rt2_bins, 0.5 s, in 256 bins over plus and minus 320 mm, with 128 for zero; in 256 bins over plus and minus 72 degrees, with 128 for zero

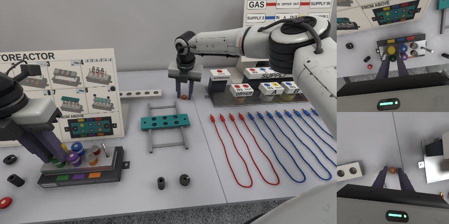R 644 -349 16, 16 -14 -98, -64 -77 0, 41. L 461 135 101, 0 -1 -100, -34 -94 1, 25. Base. Head -25 43. Camera 145 -35 449, 67 -31 -68, -42 -91 0

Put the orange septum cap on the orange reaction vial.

0 128 128 128 128 128 128 255 128 128 128 128 128 128 176 128 128 128 128 128
